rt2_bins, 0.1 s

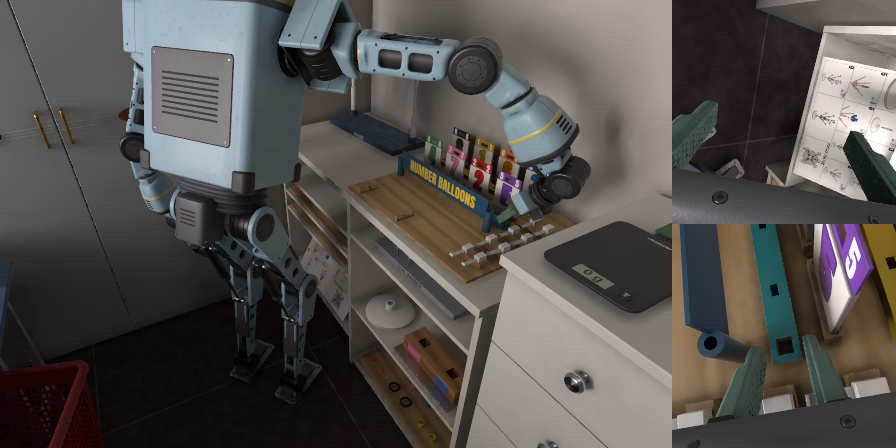R 161 -699 828, 34 51 -79, 84 -55 1, 34. L 132 298 441, 55 -22 -80, 66 -48 58, 110. Base. Camera -876 -774 1435, 73 40 -55, 47 -88 -3

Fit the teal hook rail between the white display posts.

0 129 130 125 128 128 128 177 128 128 128 128 128 128 0 128 128 128
